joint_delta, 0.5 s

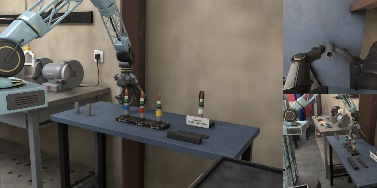R joints 3 45 13 100 -17 35 21, 750 79 50, 3 0 -100, 100 -2 3, 25, tips 0 -26 176, 30 123 159, 0 23 178, -30 121 161. Torso joints 561. Camera -339 -1160 449, 68 70 -20, 72 -69 0

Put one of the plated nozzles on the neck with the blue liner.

R500499500501500500500479t500512496i500498501m500482495r500501499
